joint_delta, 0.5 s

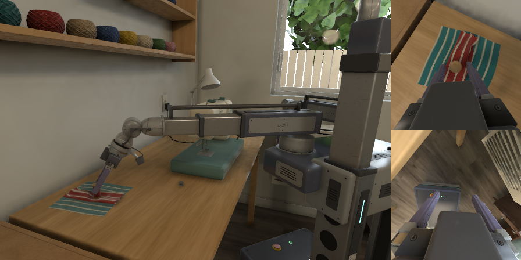R joints 0 2 8 0 -90 0, 459 -171 10, 0 0 -100, 0 -100 0, 80. L joints 79 128 104 0 -58 0, 192 915 45, 10 52 -85, 98 -19 0, 50. Torso joints 509. Camera -635 917 436, 89 -39 -24, -40 -92 2

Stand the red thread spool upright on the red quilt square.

L500466466500561500506
